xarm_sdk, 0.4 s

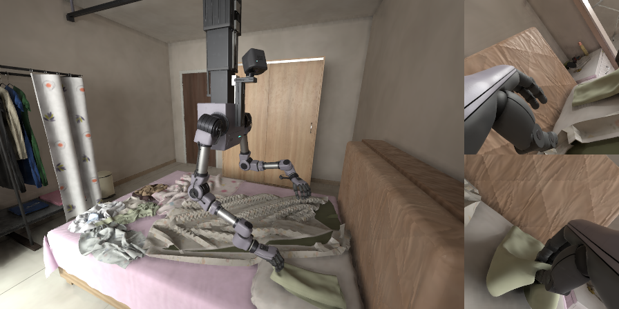R 414 -230 610, 49 5 -87, 87 8 49, 0, tips 9 44 121, 21 57 125, 5 62 127, -11 54 123, -29 52 109. L 468 171 803, 29 -37 -88, -54 69 -48, 46, tips 14 -16 124, 23 -77 125, 5 -77 125, -13 -77 122, -34 -78 110. Base. Camera 524 -1041 1380, -39 88 -25, 91 41 1
right.set_servo_cartesian([414.1, -230.4, 609.6, 150.6, 0.0, 95.3])
right.set_gripper_position(0)
right.move_thumb(9.4, 44.3, 121.1)
right.move_index(21.3, 56.6, 125.4)
right.move_middle(5.0, 61.7, 127.5)
right.move_ring(-11.3, 53.7, 122.7)
right.move_little(-29.0, 51.8, 109.4)
left.set_servo_cartesian([468.0, 171.4, 802.8, -151.6, 0.1, -142.0])
left.set_gripper_position(407)
left.move_thumb(14.5, -16.1, 124.4)
left.move_index(23.2, -76.9, 125.1)
left.move_middle(5.0, -77.5, 125.5)
left.move_ring(-13.5, -77.3, 121.9)
left.move_little(-34.5, -77.6, 109.8)
base.move(0.0, 0.0, 0.0)

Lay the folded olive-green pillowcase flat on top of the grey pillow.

right.set_servo_cartesian([407.8, -230.5, 605.3, 154.5, 0.1, 95.5])
right.move_thumb(18.6, 69.2, 108.4)
right.move_index(19.6, 38.9, 117.2)
right.move_middle(5.0, 47.3, 120.7)
right.move_ring(-11.3, 50.9, 121.5)
right.move_little(-29.2, 51.7, 109.4)
left.set_servo_cartesian([468.0, 171.5, 802.8, -151.6, 0.1, -142.0])
left.set_gripper_position(409)
left.move_thumb(14.5, -15.9, 124.4)
left.move_index(22.8, -76.9, 125.1)
left.move_middle(5.0, -77.0, 125.4)
left.move_ring(-13.1, -77.2, 121.9)
left.move_little(-34.7, -77.7, 109.8)
